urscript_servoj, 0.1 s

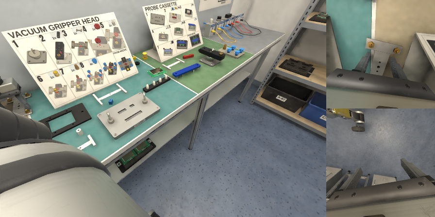R joints -6 122 7 114 -60 78 -79, 350 -370 206, 0 0 -100, 97 24 0, 110. L joints 111 113 -114 50 -93 81 -171, 76 763 12, 0 0 -100, -94 33 0, 56. Torso joints 406. Base. Head 36 46. Camera 105 48 430, 56 41 -72, 59 -80 0
servoj([-0.0961, 2.1272, 0.1220, 1.9952, -1.0512, 1.3568, -1.3786]) # right
rq_move(0) # right
servoj([1.9292, 1.9752, -1.9891, 0.8655, -1.6223, 1.4162, -2.9816]) # left
rq_move(126) # left
set_torso([0.406])
set_base([0.000, 0.000, 0.0000])
set_head([0.6352, 0.8005])

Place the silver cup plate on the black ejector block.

rq_move(218) # left
set_head([0.6330, 0.8002])
